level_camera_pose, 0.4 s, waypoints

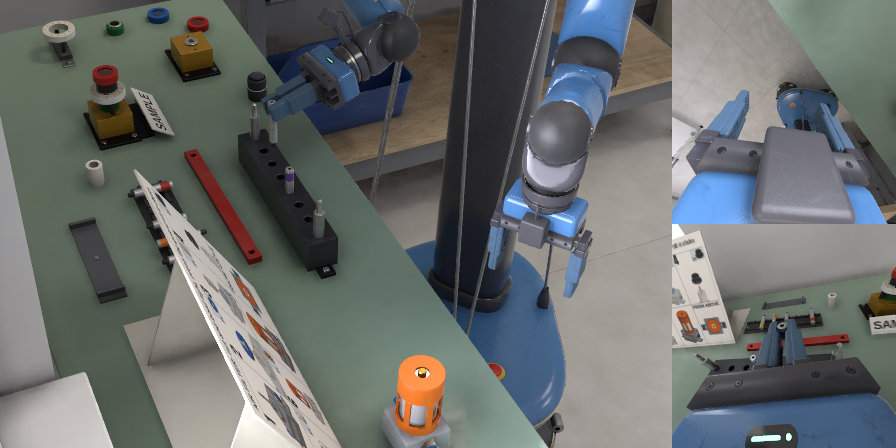R -70 973 1389, -82 27 -50, -51 3 86, 11. L 282 998 1067, 0 100 0, -87 0 49, 94. Base. Camera 1980, 2 65 76, 100 -2 0
R483743597418527450449503586011 L570749517500600500413500549094 B500500500

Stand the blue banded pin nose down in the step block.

R483752598419526448446500584000 L570750516
